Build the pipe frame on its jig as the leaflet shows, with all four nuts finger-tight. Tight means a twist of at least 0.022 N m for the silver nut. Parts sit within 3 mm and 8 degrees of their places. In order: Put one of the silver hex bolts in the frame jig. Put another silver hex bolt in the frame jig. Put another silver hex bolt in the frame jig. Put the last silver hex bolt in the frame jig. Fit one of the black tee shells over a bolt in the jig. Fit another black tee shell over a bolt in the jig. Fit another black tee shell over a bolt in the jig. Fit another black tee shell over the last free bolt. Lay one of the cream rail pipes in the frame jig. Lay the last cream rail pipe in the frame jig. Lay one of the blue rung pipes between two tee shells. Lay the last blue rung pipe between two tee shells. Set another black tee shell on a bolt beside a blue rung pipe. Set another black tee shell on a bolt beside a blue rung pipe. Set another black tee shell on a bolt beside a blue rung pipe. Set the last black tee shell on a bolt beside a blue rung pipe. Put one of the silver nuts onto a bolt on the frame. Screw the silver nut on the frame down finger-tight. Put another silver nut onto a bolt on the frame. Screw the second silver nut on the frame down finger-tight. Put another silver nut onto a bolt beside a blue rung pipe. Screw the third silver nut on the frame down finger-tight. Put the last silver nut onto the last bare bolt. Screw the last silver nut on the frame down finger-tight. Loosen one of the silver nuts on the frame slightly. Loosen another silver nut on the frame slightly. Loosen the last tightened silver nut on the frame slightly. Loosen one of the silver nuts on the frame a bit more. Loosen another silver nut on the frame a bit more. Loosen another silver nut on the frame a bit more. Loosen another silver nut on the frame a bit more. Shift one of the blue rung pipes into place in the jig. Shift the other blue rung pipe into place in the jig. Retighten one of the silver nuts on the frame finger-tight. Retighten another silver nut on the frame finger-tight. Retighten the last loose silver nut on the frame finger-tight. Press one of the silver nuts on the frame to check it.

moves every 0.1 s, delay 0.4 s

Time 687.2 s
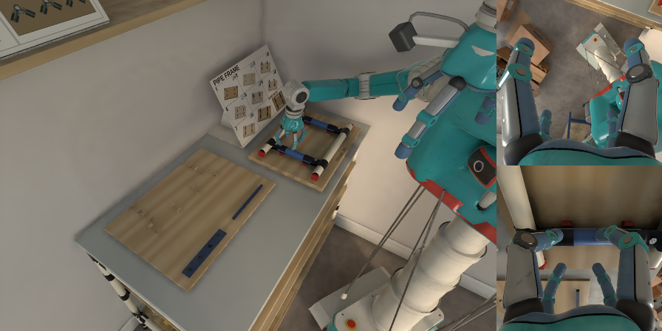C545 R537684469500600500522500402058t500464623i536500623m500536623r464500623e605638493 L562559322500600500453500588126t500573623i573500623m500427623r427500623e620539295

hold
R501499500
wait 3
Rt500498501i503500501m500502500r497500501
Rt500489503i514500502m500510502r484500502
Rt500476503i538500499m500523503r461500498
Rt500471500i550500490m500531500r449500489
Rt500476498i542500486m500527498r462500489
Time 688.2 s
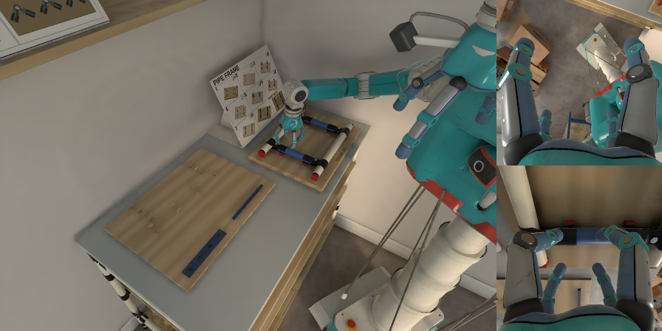C545 R537684469500600500522500402059t500464623i536500623m500536623r464500623e605637493 L562559322500600500453500588126t500573623i573500623m500427623r427500623e620539295

Ri526500485r478500489
Rt500493498i513500490r487500491
Ri508500494r491500493
hold
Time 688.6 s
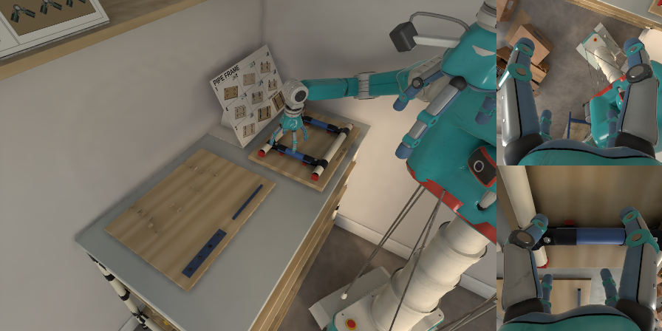C545 R537684469500600500522500402117t500435625i582500619m500565625r417500618e605637493 L562559322500600500453500588126t500573623i573500623m500427623r427500623e620539295

R496499503500499499500t500510500m500492500
R488499508499497498500t500513500m500488499
R481503513498495497500t500511500m500490499
R476509517497493497500t500508499m500491499
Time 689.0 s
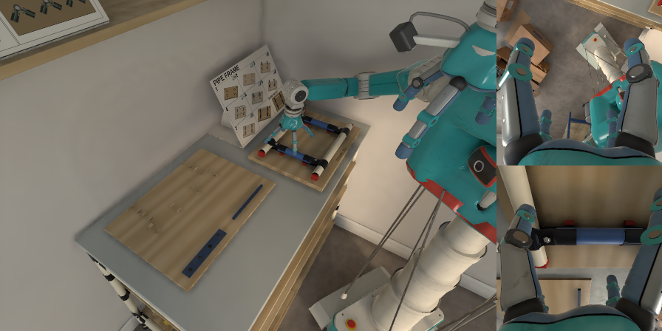C545 R537684469500600500522500402126t500428623i597500608m500572624r404500609e605637493 L562559322500600500453500588126t500573623i573500623m500427623r427500623e620539295

R479513514497494497500t500505500m500489500
R489514508t500505500m500488500
R497511502500499500500t500505500m500488500
R501505500t500506500m500489498
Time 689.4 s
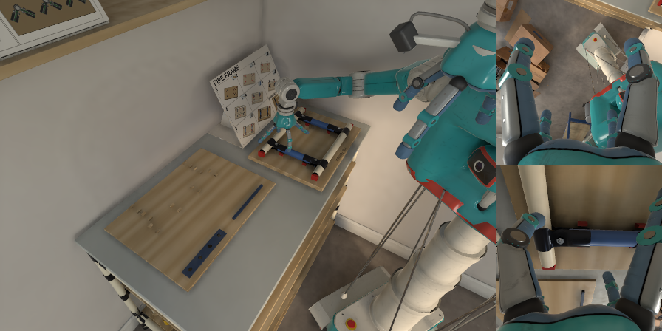C545 R529687474505600497529496404105t500442623i597500608m500560623r404500609e598636492 L562559322500600500453500588126t500573623i573500623m500427623r427500623e620539294

Rt500507500m500488495
Rt500508500m500488491
Rt500509499m500487490
Rt500503499m500489492
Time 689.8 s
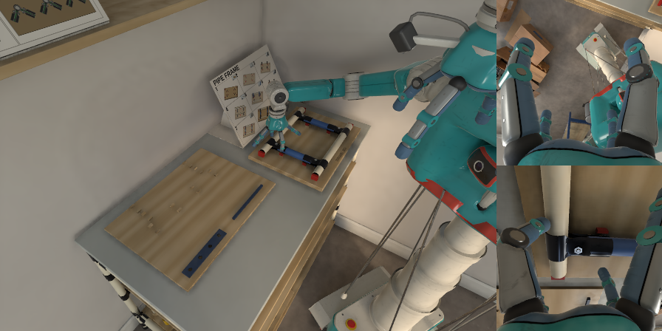C545 R526692476506600496532494405084t500448623i597500608m500546623r404500609e594637490 L562559322500600500453500588126t500573623i573500623m500427623r427500623e620539295

Rt500497500m500489496
R501499500m500490499
Rm500488500
Rt500506500i499500501m500498498
